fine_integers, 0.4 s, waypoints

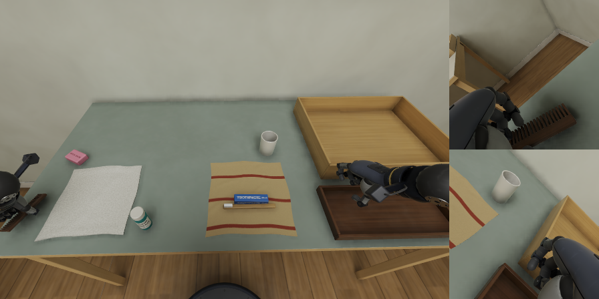R 400 -343 114, 1 0 -100, 98 19 1, 28, tips 16 17 106, 16 77 108, 6 44 74, -10 40 66, -21 39 60. L 370 609 24, 0 0 -100, -9 -100 0, 16, tips 17 -25 107, 17 -67 108, 6 -44 67, -10 -40 60, -21 -40 54. Base. Head 0 49. Camera 128 0 594, 66 0 -75, 0 -100 0
39956,-34253,11387,19891,24204,39,2813,1621,1714,10649,1644,7671,10757,635,4382,7397,-1010,4008,6602,-2121,3887,5970,37032,60857,2417,-31340,1377,4,1591,1723,-2472,10661,1738,-6748,10810,611,-4379,6724,-990,-3965,5973,-2142,-4013,5392,0,0,0,-6,8500

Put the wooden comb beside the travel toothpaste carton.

39958,-34280,11372,19893,24205,41,2836,1556,1669,10636,1618,7629,10733,634,4384,7407,-1018,4017,6556,-2171,3960,5893,37027,60896,2627,-31346,1367,3,114,1681,-2628,10517,1772,-6286,10637,611,-4483,6470,-983,-4137,5796,-2098,-4052,5323,0,0,6,-2,8499
